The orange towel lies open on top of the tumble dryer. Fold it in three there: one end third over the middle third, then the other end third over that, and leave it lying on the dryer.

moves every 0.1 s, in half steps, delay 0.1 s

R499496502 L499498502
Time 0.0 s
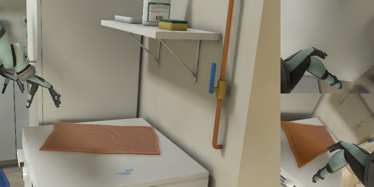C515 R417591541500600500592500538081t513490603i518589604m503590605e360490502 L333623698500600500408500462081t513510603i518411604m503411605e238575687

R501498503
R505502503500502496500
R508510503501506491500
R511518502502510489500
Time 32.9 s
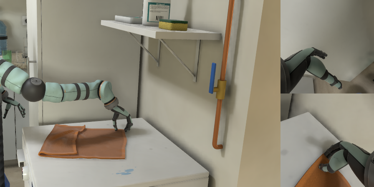C515 R485634604496600499598504518029t513518604i518560605m504560605e403582558 L333659698500600500408500462081t513510603i518411604m503411605e240610676

R491504499t500504500i500496500m500496500
R492502497i500496500m500496500
R490504496t500503500i500496500m500496500
R490504496i500496500m500496500
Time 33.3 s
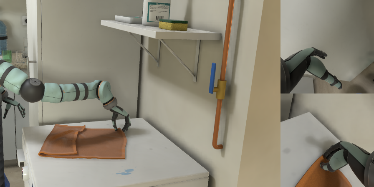C515 R484634604496600499598504518019t512524604i518555605m504555605e403583557 L333659698500600500408500462081t513510603i518411604m503411605e240610676

R490502496t500501501i500496501m500496501
R490504496t500501501i500496500m500496500
R490504496t500501501i500495500m500495500
R490504496t500502501i500494500m500495500
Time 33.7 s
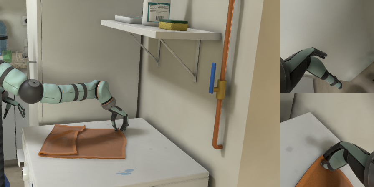C515 R482634604497600499598504518009t513528604i518550605m504550605e402583555 L333659698500600500408500462081t513510603i518411604m503411605e240610676

Rt500502501i500495500m500495500
R496504500t500503501i500494500m500494500
Rt500504500i500493499m500494499
R497504498i500492498m500493499
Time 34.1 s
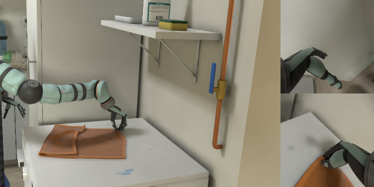C515 R481633604497600499598504518004t513530605i518546607m504546607e402583554 L333659698500600500408500462081t513510603i518411604m503411605e240610676

Rt501508498m500495498
Rt502521492i498485494m500491495
Rt504532484i497479489m501487492
R498504499t504535481i497477487m501486492
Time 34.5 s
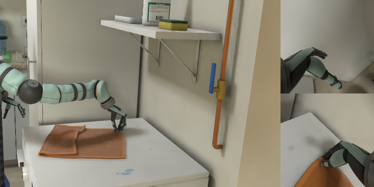C515 R481633604496600499598504518001t513530605i518544606m503544606e402583554 L333659698500600500408500462081t513510603i518411604m503411605e240610676

Rt504534482i497477488m502487493
hold
R498494499
R491480499
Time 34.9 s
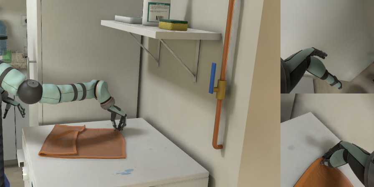C515 R481633604496600499598504518000t513531605i518543606m503544606e402583554 L333659698500600500408500462081t513510603i518411604m503411605e240610676

R484462499t504534482
R475438498501502498500
R462424500
R451426500
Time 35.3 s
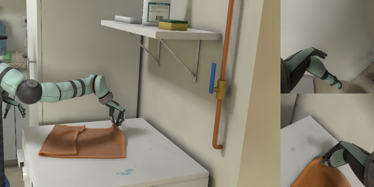C515 R477624604497600499598503517000t513531605i518543606m503543606e401581548 L334659698500600500408500462081t513510603i518411604m503411605e240610676

R439432499500500500500
R430442499500500500500
R421452498500502500500
R414464498
